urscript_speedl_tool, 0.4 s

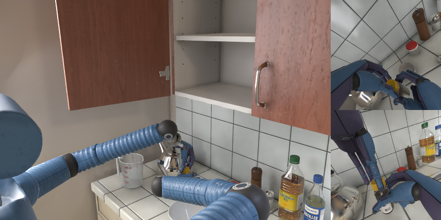R 66 695 1256, 1 45 89, 100 -6 2, 47, tips 14 11 144, 24 73 142, 5 73 143, -10 36 58. L 71 641 1255, -1 100 -1, -67 -1 -74, 36, tips 16 -16 145, 23 -67 143, 6 -66 142, -10 -61 137. Camera 783, -1 27 96, 100 3 0

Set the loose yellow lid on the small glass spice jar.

speedl(in_tool([0.001, 0.000, -0.001, 0.00, 0.00, 0.00]), a=5) # right
rq_move(185) # right
set_thumb([0.000, 0.000, 0.000]) # right
set_index([0.000, 0.000, 0.000]) # right
set_middle([0.000, 0.000, 0.000]) # right
set_ring([0.000, 0.000, 0.000]) # right
speedl(in_tool([-0.001, -0.002, 0.000, 0.00, -0.02, 1.84]), a=5) # left
rq_move(208) # left
set_thumb([-0.003, 0.000, -0.001]) # left
set_index([0.000, 0.000, 0.000]) # left
set_middle([0.000, 0.000, 0.000]) # left
set_ring([0.000, 0.000, 0.000]) # left
